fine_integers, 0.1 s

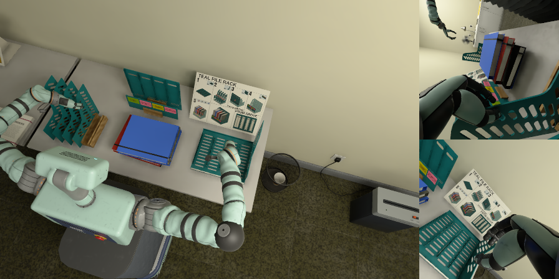R 394 -419 385, 0 0 -100, 100 0 0, 27, tips 12 20 105, 18 59 105, 3 59 105. L 487 391 236, 51 -12 -85, 6 99 -10, 7, tips 13 -28 104, 17 -54 105, 3 -43 105. Base. Camera -107 -426 1523, 43 8 -90, 28 -96 5
39418,-41907,38480,22200,22203,-16,2657,1210,1972,10461,1775,5883,10541,349,5895,10515,48720,39069,23583,439,25976,-1535,744,1309,-2828,10391,1737,-5374,10483,345,-4288,10482,0,0,0

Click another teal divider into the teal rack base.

39415,-41946,38469,22201,22203,-6,2661,1222,1945,10463,1769,5898,10577,352,5915,10590,49020,38087,28431,460,25987,-1579,893,1309,-2528,10391,1737,-5074,10483,350,-4401,10514,0,8,-1
